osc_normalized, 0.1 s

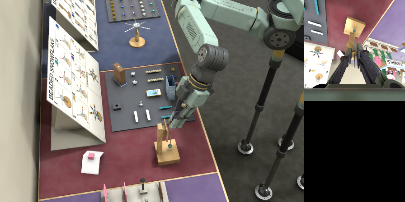R 682 304 169, 44 15 -89, -33 94 0, 12. Base. Camera 878 1019 1110, -11 -65 -75, -98 17 0

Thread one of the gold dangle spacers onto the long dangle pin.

[0.001, 0.000, -0.107, 0.009, -0.010, 0.000, 0.85, 0.000, 0.000, 0.000]
